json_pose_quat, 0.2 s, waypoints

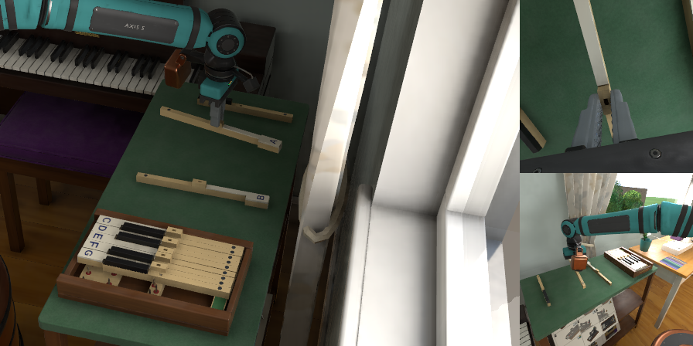R 806 82 100, 0 0 -100, -51 -86 0, 12. Camera 578 -1300 1137, 18 74 -65, 98 -17 9
{"arm": {"position": [0.806, 0.082, 0.100], "rotation": [0.001, -0.965, 0.263, 0.001], "gripper": 0.012}}

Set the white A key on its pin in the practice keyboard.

{"arm": {"position": [0.791, 0.045, 0.112], "rotation": [0.002, -0.925, 0.379, 0.001], "gripper": 0.000}}
